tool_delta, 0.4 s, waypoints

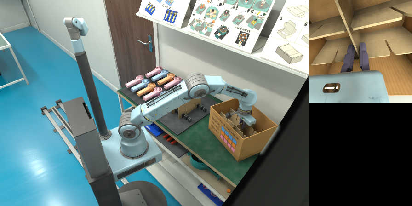R 431 981 984, 0 100 0, -38 0 92, 15. Base. Camera 1085, -4 63 78, 100 7 0

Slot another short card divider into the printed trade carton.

R501505424500500499500 B500500500
